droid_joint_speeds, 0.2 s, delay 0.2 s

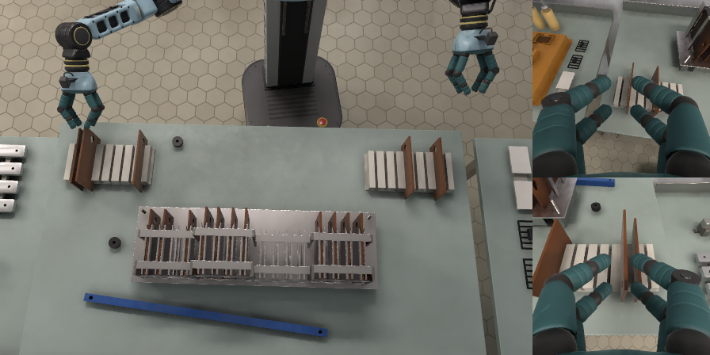R joints -17 36 60 98 67 -70 57, 398 -647 139, 81 -11 -57, -13 -99 0, 21, tips 18 -18 131, 19 19 131, -19 19 131, -19 -19 131. L joints 5 47 21 141 46 -90 115, 475 336 271, 82 0 -57, 0 -100 0, 21, tips 19 18 131, 19 -18 131, -19 -19 131, -19 19 131. Torso joints 712. Base. Camera 962 -206 1243, -31 3 -95, 11 99 -1

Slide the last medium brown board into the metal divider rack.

[0.07, -0.08, -0.12, -0.20, -0.03, 0.17, -0.11, 0.87, 0.000, -0.015, 0.000, 0.000, 0.011, 0.000, 0.000, 0.016, 0.000, 0.000, -0.016, 0.000, 0.00, 0.00, 0.00, 0.00, 0.00, 0.00, 0.00, 0.81, 0.000, 0.000, 0.000, 0.000, 0.000, 0.000, 0.000, 0.000, 0.000, 0.000, 0.000, 0.000, 0.000, 0.000, 0.000, 0.00]
